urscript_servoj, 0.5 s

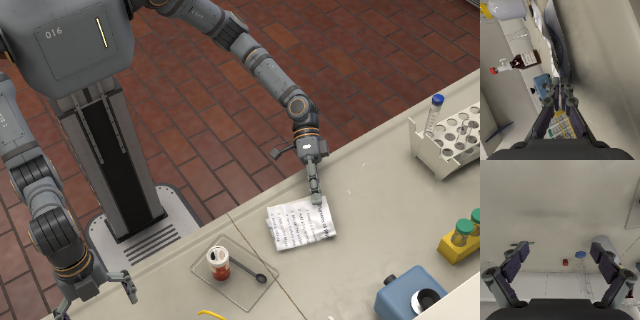R joints 44 0 82 0 -111 0, 642 -217 1066, 27 0 -96, 0 100 0, 106. L joints -7 39 90 95 -31 14, 581 329 927, 82 -42 -39, -24 36 -90, 2. Torso joints 789. Camera 1173 -160 2029, -56 28 -78, 53 84 -8
servoj([0.7754, 0.0000, 1.4325, -0.0041, -1.9289, -0.0019]) # right
rq_move(0) # right
servoj([-0.1150, 0.6799, 1.5669, 1.6556, -0.5335, 0.2511]) # left
rq_move(251) # left
set_torso([0.789])

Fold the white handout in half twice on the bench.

servoj([0.0090, 0.7263, 1.7767, 1.0140, -0.8464, 1.1327]) # left
rq_move(255) # left
